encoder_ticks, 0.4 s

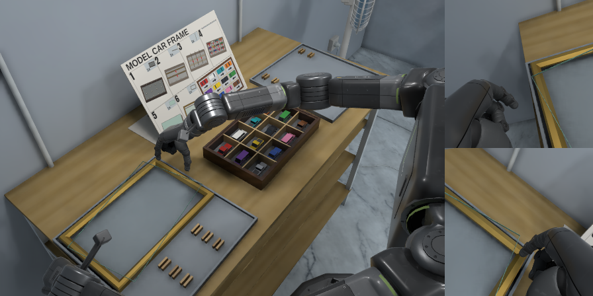R joints 70 14 -67 70 38 -68 59, 649 -27 61, 1 17 -98, 100 -6 0, 55, tips 15 -1 124, 15 94 126, 6 44 74, -10 40 66, -21 39 60. L joints 78 45 -82 50 103 -43 -1, 669 356 46, -1 -31 -95, -100 5 0, 55, tips 15 1 124, 15 -95 125, 6 -44 74, -10 -40 66, -22 -39 60. Torso joints 265. Base. Camera 206 600 868, 29 -64 -71, -92 -40 -1
2848,2211,1290,2840,2475,1279,2718,55,15,-1,124,15,94,126,6,44,74,-10,40,66,-21,39,60,2937,2559,1116,2617,3215,1556,2033,55,15,1,124,15,-95,125,6,-44,74,-10,-40,66,-22,-39,60,265,0,0,2048

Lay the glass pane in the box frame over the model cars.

2838,2207,1288,2829,2468,1293,2718,55,15,-1,124,16,94,126,6,44,74,-10,40,66,-21,39,59,2937,2559,1115,2617,3215,1556,2034,55,15,1,125,15,-95,126,6,-43,73,-10,-40,66,-21,-39,60,265,0,0,2048
